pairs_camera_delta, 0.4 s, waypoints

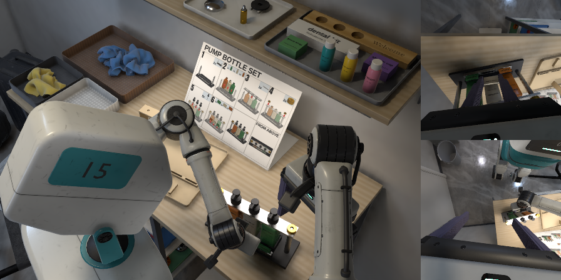R 184 181 850, 2 67 75, -54 -62 57, 128. L 90 276 1285, 20 22 96, -85 -45 28, 43. Base. Camera 1226, -1 -67 -74

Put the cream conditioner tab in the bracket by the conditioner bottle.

R: position x=+0 y=-1 z=-1 | L: position x=+4 y=+10 z=+15 rotation rx=+0.1 ry=+0.0 rz=+0.2 grip=-9 | base forward=+0 left=+0 turn_left=+0.0
